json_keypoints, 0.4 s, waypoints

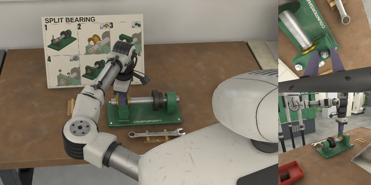R 793 11 996, 0 0 -100, -83 56 0, 26. Camera -80 343 1908, 67 -30 -68, -39 -92 3
{"arm": {"points": [792.9, 10.9, 1116.4, 812.2, -1.7, 996.4, 774.0, 24.1, 996.4]}}

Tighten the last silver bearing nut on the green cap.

{"arm": {"points": [793.5, 11.4, 1117.2, 815.5, 18.7, 997.2, 771.8, 4.4, 997.1]}}
